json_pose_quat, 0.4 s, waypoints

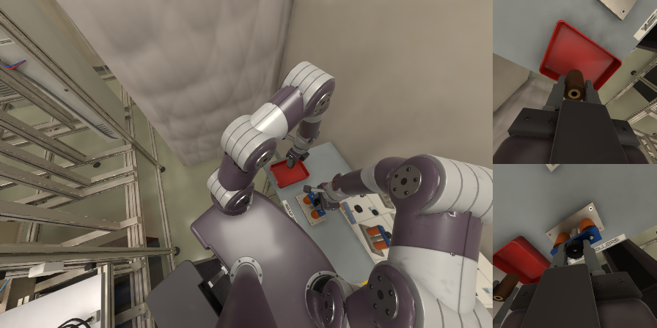R 329 -36 988, 0 0 -100, -69 -73 0, 33. L 406 167 989, 0 0 -100, -100 4 0, 37. Base. Camera -14 48 1691, 31 33 -89, 73 -69 0
{"right": {"position": [0.329, -0.036, 0.988], "rotation": [0.002, 0.929, -0.370, 0.001], "gripper": 0.033}, "left": {"position": [0.406, 0.167, 0.989], "rotation": [0.000, 0.693, -0.721, 0.001], "gripper": 0.037}, "base": [0.000, 0.000, 0.000]}

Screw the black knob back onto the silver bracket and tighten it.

{"right": {"position": [0.330, -0.037, 0.988], "rotation": [-0.002, 0.756, -0.655, 0.000], "gripper": 0.020}, "left": {"position": [0.406, 0.167, 0.990], "rotation": [0.003, 0.693, -0.721, 0.002], "gripper": 0.025}, "base": [0.000, 0.000, 0.001]}
